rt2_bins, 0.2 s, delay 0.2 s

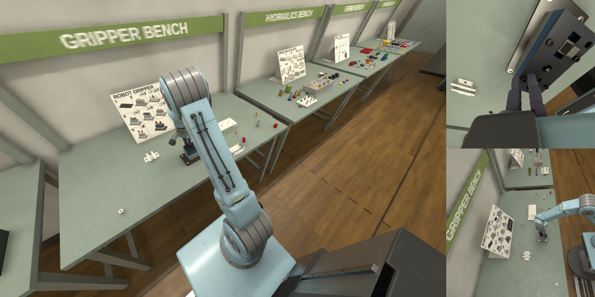R 575 -68 96, 0 -1 -100, -77 -63 1, 11. Base. Camera 3 136 664, 54 -43 -73, -62 -78 0

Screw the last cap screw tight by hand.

0 126 128 128 129 129 218 216 128 128 128
